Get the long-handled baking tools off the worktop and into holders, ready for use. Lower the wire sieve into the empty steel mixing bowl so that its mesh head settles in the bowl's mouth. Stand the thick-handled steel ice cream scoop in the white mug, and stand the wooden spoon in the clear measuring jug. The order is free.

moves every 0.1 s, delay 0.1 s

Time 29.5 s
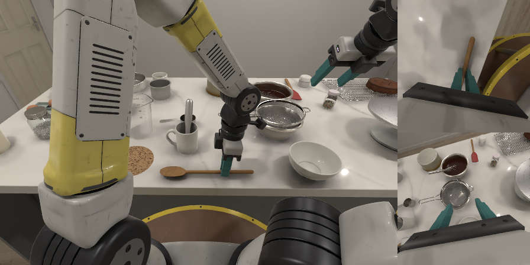C537 R593561387501582557600500498066e606511261 L521624360494600500500500400011e472493327

L496458514500494494500
L494456519501492492500
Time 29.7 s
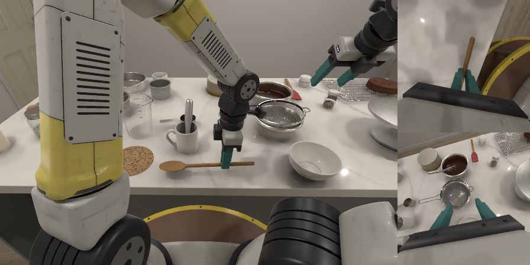C537 R593561387501582557600500498066e606511261 L521616362497600500503500400011e468491322

L491456524501490491500
L490457527501489490500
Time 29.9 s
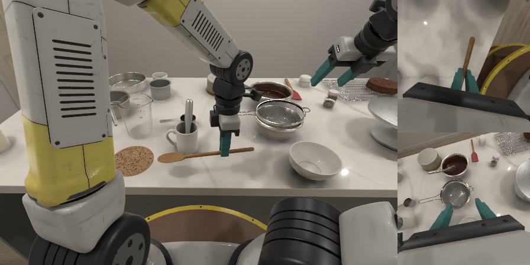C537 R593561388501582557600500498066e606511261 L520606366503600501509500400011e462489317

L487458530502488489500
L484458531503487489500
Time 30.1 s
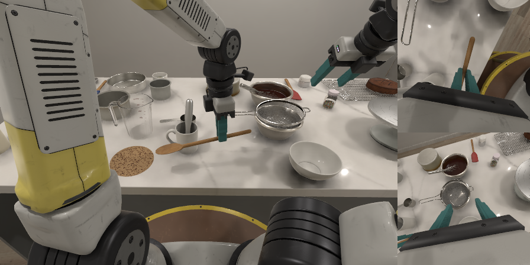C537 R593561388501582557600500499066e606511261 L518596372511599502517500402011e458487313

L482458530503487489500
L480459528504487489500
